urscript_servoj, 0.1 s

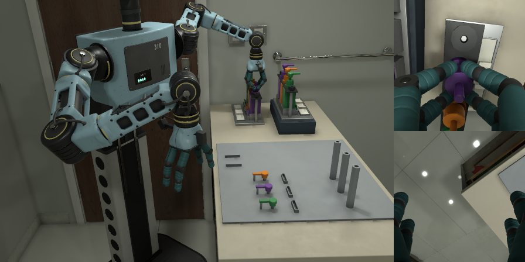R joints 55 45 -44 104 70 -114 -44, 470 -231 247, 0 0 -100, 0 100 0, 112, tips 19 -66 131, 19 66 131, -19 66 131, -19 -66 131. L joints 69 130 -94 103 99 -67 14, 157 629 175, 0 1 -100, -72 -69 0, 2, tips 19 9 130, 19 -10 130, -19 -10 130, -19 10 130. Torso joints 788. Base. Camera 980 -804 720, -58 69 -43, 78 63 -4
servoj([0.9614, 0.7773, -0.7643, 1.8229, 1.2175, -1.9892, -0.7751]) # right
rq_move(0) # right
set_thumb([0.019, -0.066, 0.131]) # right
set_index([0.019, 0.066, 0.131]) # right
set_middle([-0.019, 0.066, 0.131]) # right
set_ring([-0.019, -0.066, 0.131]) # right
servoj([1.1995, 2.2726, -1.6484, 1.8002, 1.7278, -1.1637, 0.2520]) # left
rq_move(250) # left
set_thumb([0.019, 0.009, 0.130]) # left
set_index([0.019, -0.010, 0.130]) # left
set_middle([-0.019, -0.010, 0.130]) # left
set_ring([-0.019, 0.010, 0.130]) # left
set_torso([0.788])
set_base([0.000, 0.000, 0.0000])

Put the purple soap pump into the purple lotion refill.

servoj([1.2198, 2.2733, -1.6537, 1.7993, 1.7189, -1.1755, -0.3055]) # left
rq_move(255) # left
set_thumb([0.018, 0.002, 0.127]) # left
set_index([0.023, 0.001, 0.125]) # left
set_middle([-0.015, 0.002, 0.125]) # left
set_ring([-0.015, -0.001, 0.125]) # left
set_base([0.000, 0.000, -0.0001])
